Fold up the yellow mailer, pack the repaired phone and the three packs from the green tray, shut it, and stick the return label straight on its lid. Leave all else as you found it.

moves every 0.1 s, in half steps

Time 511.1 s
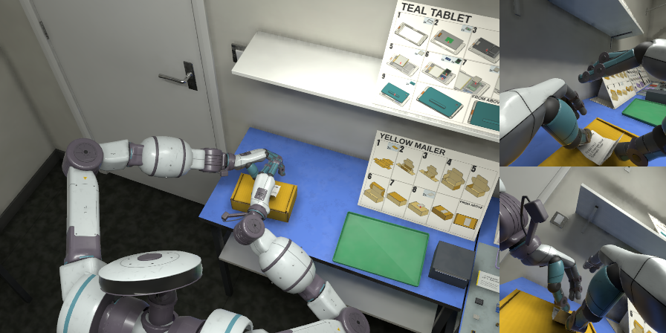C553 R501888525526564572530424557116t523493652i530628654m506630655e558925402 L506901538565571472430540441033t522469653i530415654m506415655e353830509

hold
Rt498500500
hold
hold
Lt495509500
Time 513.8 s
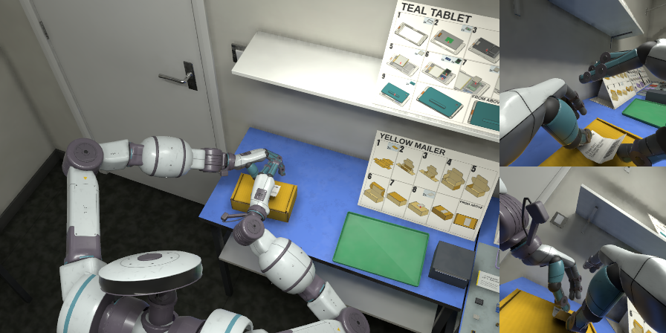C553 R500888525526564572529424557116t522493652i530628654m506630655e558925402 L506901538565571472430540441034t522469653i530415654m506415655e353830509

R498502493
R498502493t500499500
R498502493 Lt494508501
R498502493t500496500
R500502494t500496500
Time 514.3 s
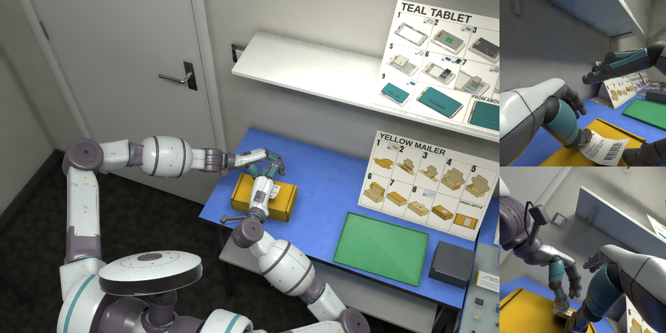C553 R500888523525564572529424557119t521490652i530628654m506630655e558926401 L506901538565571472430540441034t522469653i530415654m506415655e353830509

Rt500496500
Rt500497500
hold
hold
R502502501
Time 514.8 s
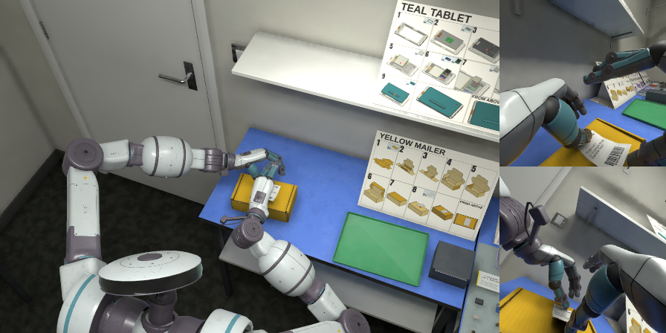C553 R500888522526564572529424557119t521486652i530628654m506630655e558926401 L506901538565571472430540441034t522469653i530415654m506415655e353830509

hold
hold
hold
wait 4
R500504500
R500504497 Lt494508501
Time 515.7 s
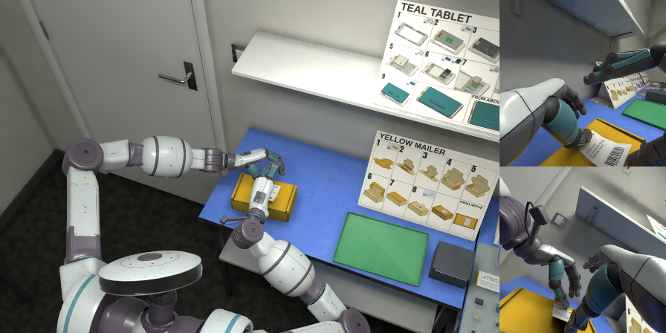C553 R500889522525564572529424558119t521486652i530628654m506630655e558926401 L506901538565571472430540441034t522469653i530415654m506415655e353830509

R498504496
R498504496
R498504496
R498504496
R498502496
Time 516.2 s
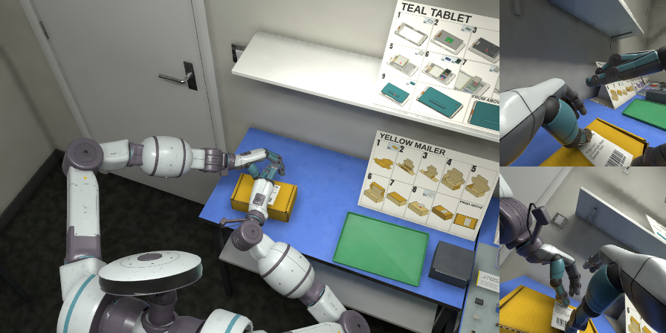C553 R499889521526564572529424557119t521486652i530628654m506630655e558926400 L506901538565571472430540441033t522469653i530415654m506415655e353830509

R501502496
hold
hold
hold
R499502502
hold
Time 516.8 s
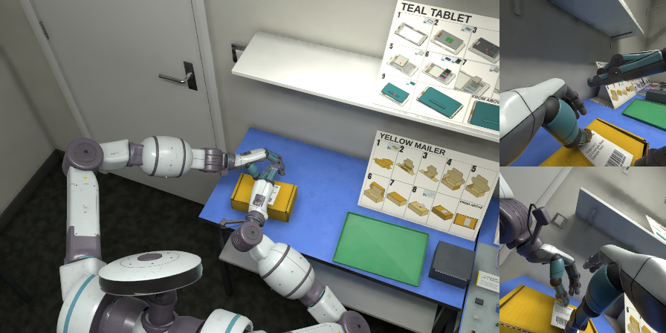C553 R499889520525564572529424557119t521486652i530628654m506630655e558927399 L506901538565571472430540441034t522469653i530415654m506415655e353830509

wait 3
Lt494508500
hold
R503500500501500498500
R507484495511500496500 L502508501
R515468489519500493500 L500504503
R527460484523496489500 L500498500
R537460482522492484500 L498494499
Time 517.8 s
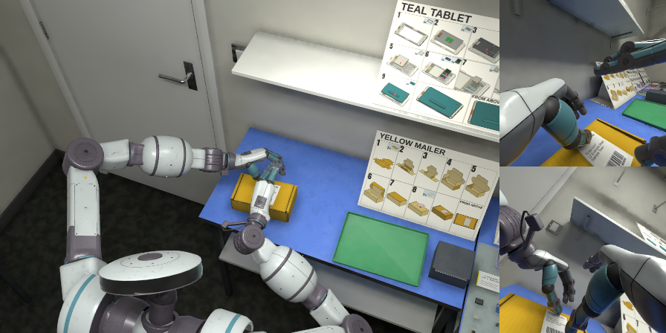C553 R502884518528555579525417549119t521486652i530628654m506630655e561926395 L506901538565571472430540441036t520471653i530415654m506415655e353830508

R544458480521490482500 L498492499
R547458480520490483500 L498492499t498503501
R555466477518494486500 L498492496
R563474473515498492500 L500492494t503496500
R566482473514498496500 L500494494t504494500
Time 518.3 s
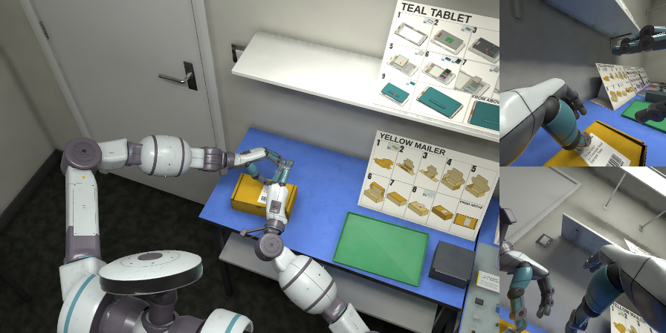C553 R515873513529538588512408536119t521486652i530628654m506631655e573917377 L505899538565571472430540441040t517475654i530415654m506415655e352829508

R568484474514500496500 Lt504494499
R568484474514500496500
R564486476512500495500
R543492484508500497500
R519496493
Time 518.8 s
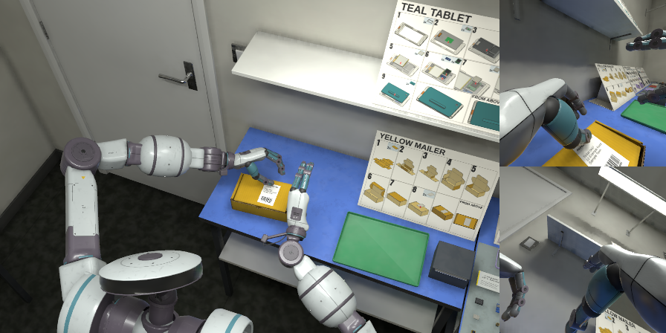C553 R530869507529528591508404527119t521486652i530628654m506631655e579909360 L505898537565571472430540441034t521469653i530415654m506415655e352829508

hold
hold
hold
hold
hold
hold
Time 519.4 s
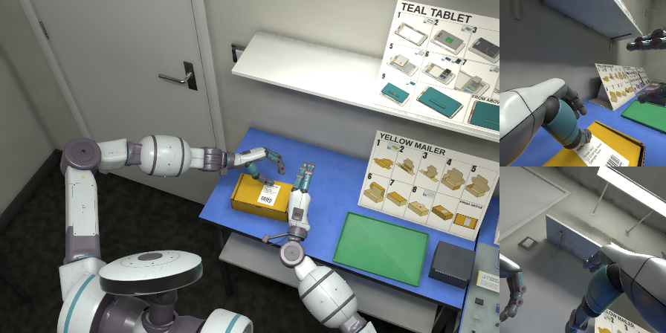C553 R530869507530528591508404526119t521486652i530628654m506631655e579909360 L505898537565571472430540441034t521469653i530415654m506415655e352829508

R501500498
hold
hold
hold
L493502475
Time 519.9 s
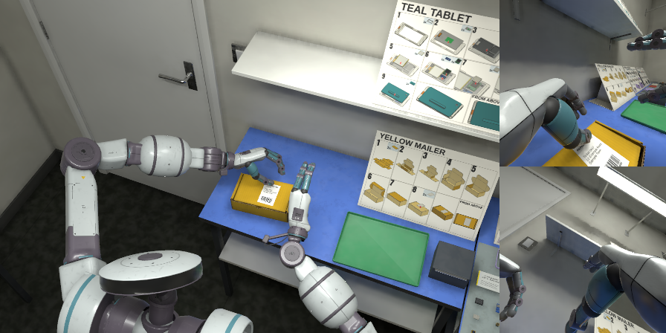C553 R531869507530528591508404526119t521486652i530628654m506631655e579909360 L505898537565571472430540441034t521469653i530415654m506415655e352829508

L487504454
R497498500 L484508454
R497498500 L490510475
L498516490
L501516498
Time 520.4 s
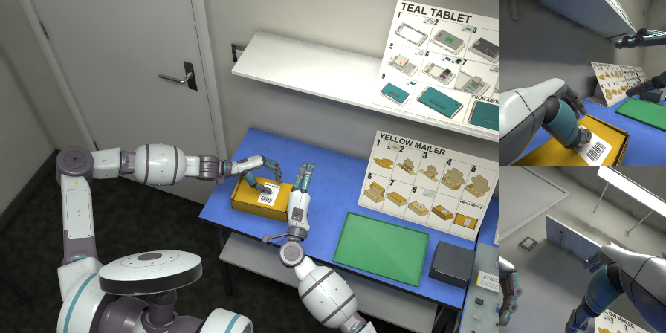C553 R530869507530528591508404526119t521486652i530628654m506631655e579909360 L503901530565571472430540441034t521469653i530415654m506415655e343840508

L500516500
L499512502
hold
hold
Lt497503501
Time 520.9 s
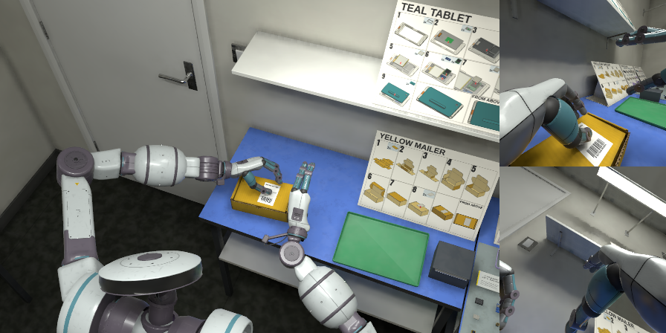C553 R530869507530528591508404526119t521486652i530628654m506631655e579909360 L503902530565571472430540441031t524467653i530415654m506415655e344841508

Lt497504501
Lt496504501
Lt496505501
hold
Lt495506501
hold
hold
Lt495507501
hold
Lt494507501
Lt494508500
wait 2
L500510500
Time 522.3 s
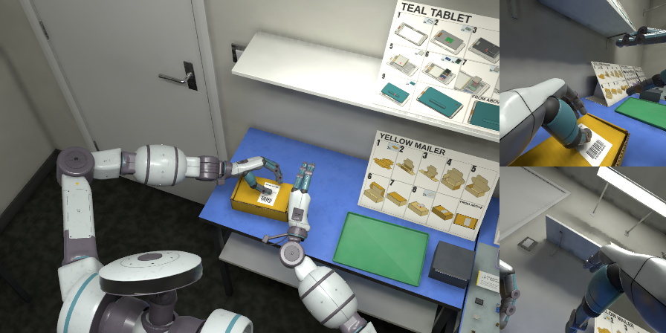C553 R530869507530528591508404526119t521486652i530628654m506631655e579909360 L503902530565571472430540441033t522468653i530415654m506415655e344841508

Lt494508501
Lt494509501
hold
hold
Lt494510501
hold
hold
hold
Lt493511501
hold
hold
Lt493511501
hold
Lt493512501
hold
hold
hold
hold
Lt494512501
Lt494513501
hold
hold
hold
hold
hold
hold
Lt493514501
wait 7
Lt494514501
hold
hold
hold
L498504499
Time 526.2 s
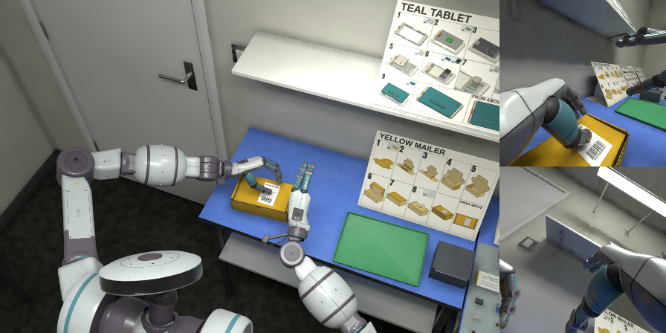C553 R530869507530528591508404526119t521486652i530628654m506631655e579909360 L503901530565571472430541441033t521469653i530415654m506415655e344841508

L498496499
L497490495
L495490488
L490494472t497504500
L488498460t500499500
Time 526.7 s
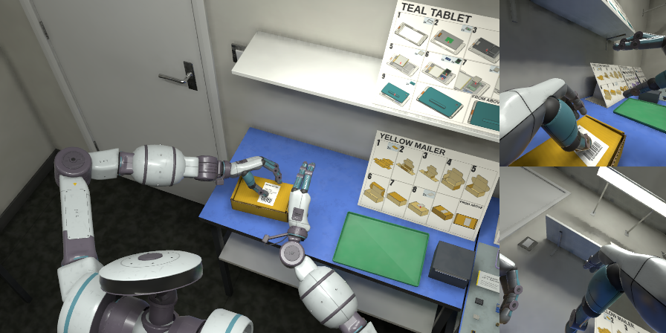C553 R530869507529528591508404526119t521486652i530628654m506631655e579909360 L502899527565571472430540441046t516481654i530415654m506415655e341842508

L488504465t503492500
L493510478t505490499
L498514490t505491499
L501516496t503494499
L503516500
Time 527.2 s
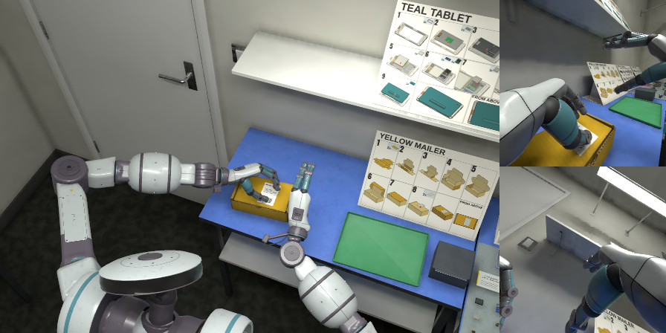C553 R530869507530528591508404526119t521486652i530628654m506631655e579909360 L500901522565571472430540441035t521471653i530415654m506415655e336851507

L502516501
hold
L503510500
Lt496503501
Lt496504501
Lt495505501
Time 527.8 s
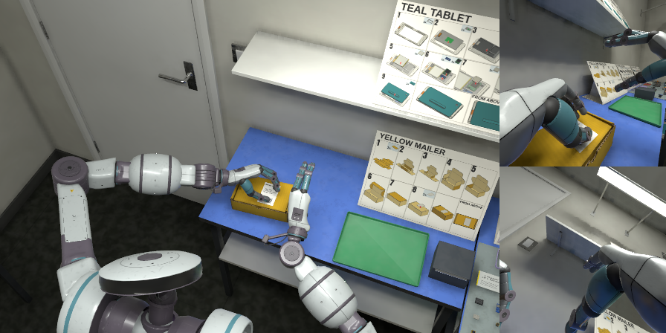C553 R530869507530528591508404526119t521486652i530628654m506631655e579909360 L500902521565571472430540441031t524466653i530415654m506415655e337852507

hold
Lt494506501
Lt494507501
hold
Lt494508501
Lt493508501
L502510501t493509501
hold
L500502503t493509501
L500490503t493510501
L496472507
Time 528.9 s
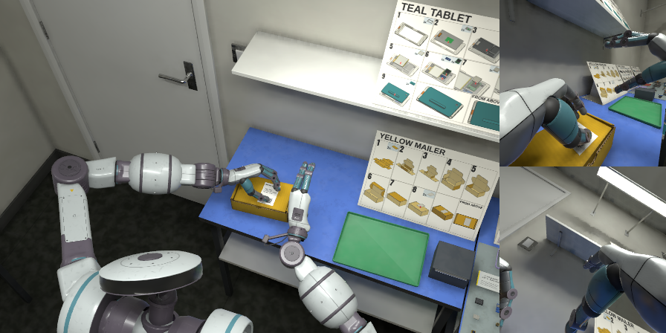C553 R530869507530528591508404526119t521486652i530628654m506631655e579909360 L501901522565571472430540441035t520471654i530415654m506415655e337851507

L487460512
L475454523t501499500
L464458535t504494499
L456462547t505493499e508366475
L454462553
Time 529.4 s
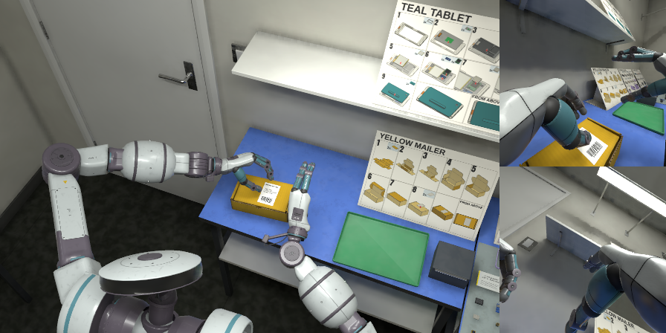C553 R530869507530527591508404526119t521486652i530628654m506631655e579909360 L494891528565570472430541441036t519472653i530415654m506415655e336828504

L448468553500504497500e505402473
L442470553499506492500e489446479
L437480551499510489500e474490488
L437484554499510489500e466516494
L453490544499508492500
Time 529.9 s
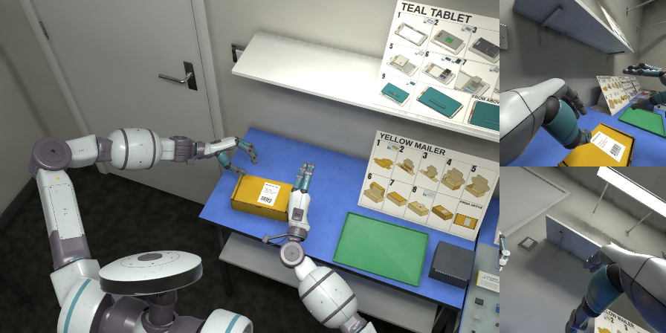C553 R530869507529528591508404526119t521486652i530628654m506631655e579909360 L480884541568566468430546445034t521470653i530415654m506415655e332817499

L477494523
hold
hold
hold
R515488492504500498500 L469490502495496496500t500502500i500497500m500497500e457522489
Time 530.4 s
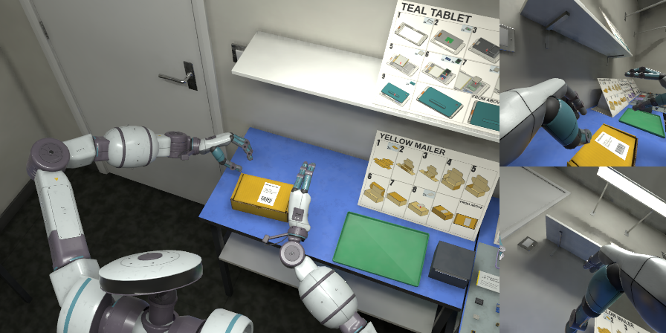C553 R531869507530528591508404526119t521486652i530628654m506631655e579908359 L477883544569565467430547446034t521470653i530415654m506415655e331818499

R533476484507500498500 L438478501492492493500t500506500i500493500m500494500e420536475
R544468477508500497500 L415472503491488492500t500509500i500490500m500491500e398542464
R544468477511500496500 L418468500491488492500t501511500i500489500m500489500e407538461
R545472479511500496500 L419474501490488494500t501512500i500489500m500489500e409538458
R546478481510500498500 L421478499490488494500t500512500i500489500m500489500e415538454
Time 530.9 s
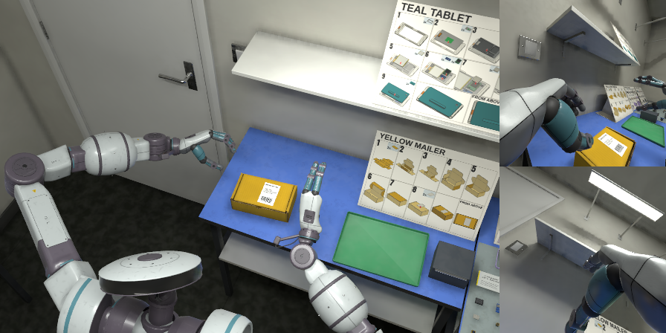C553 R540862502530520593506402519119t521486652i530628654m506631655e583901350 L459877544575558469438546436058t521481653i530402654m506402655e309828491

R546474481508502497500 L418472500490488494500t500512500i500489500m500489500e419532450
R541482480508502497500 L419476498490490494500t500512500i500489500m500488500e424532450
R529484485 L448480499494494495500t500512500i500489500m500488500
L480494498t500511500i500489500m500489500
Lt500511500i500491501m500489500
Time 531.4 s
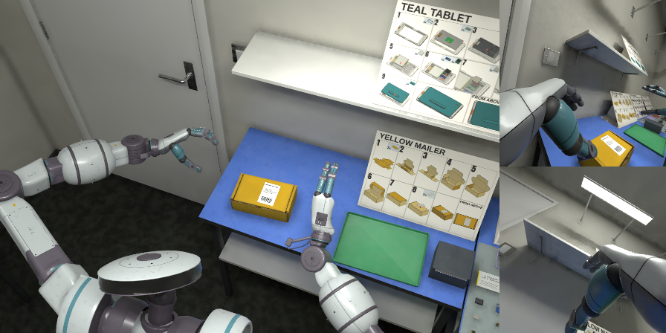C553 R548857498530514594504401514119t521486652i530628654m506631655e584894343 L444872544580553472445545429095t521500653i530385654m506384655e295834481

L503502503t500508500i500492500
hold
hold
hold
hold
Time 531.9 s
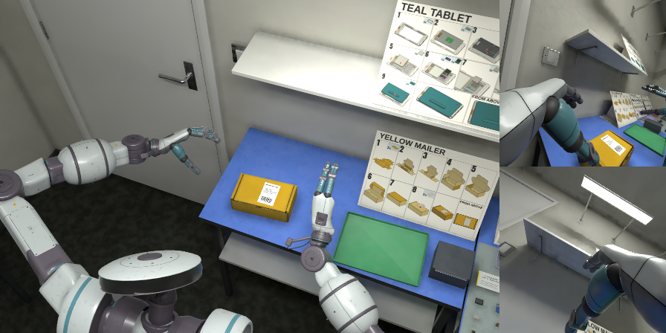C553 R548858498531514594504401514119t521486652i530628654m506631655e584895343 L444872544580553471445545430110t521508653i530377654m506377655e295833481

hold
hold
hold
hold
hold
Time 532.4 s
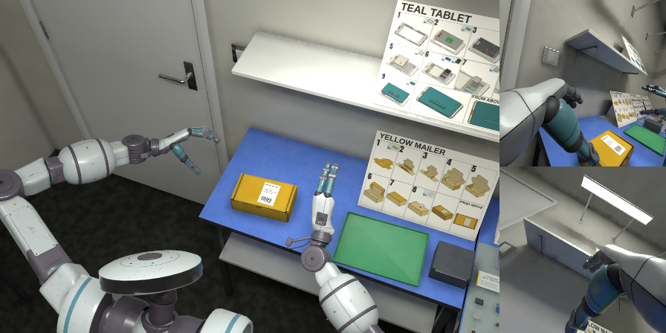C553 R548858498531514594504401514119t521486652i530628654m506631655e584895343 L444872544580553471445545430110t521508653i530377654m506377655e295833481

hold
hold
hold
hold
hold
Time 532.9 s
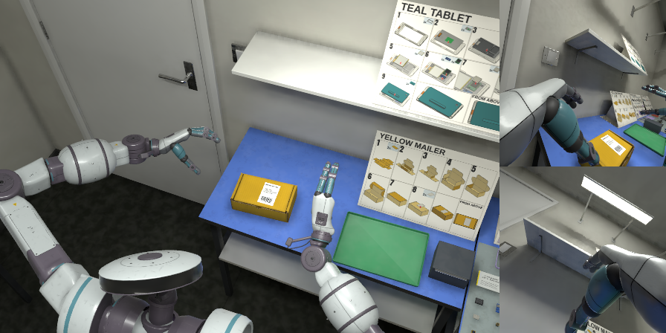C553 R548858498531514594504401514119t521486652i530628654m506631655e584895343 L445872544580553471445545430110t521508653i530377654m506377655e295833481

done
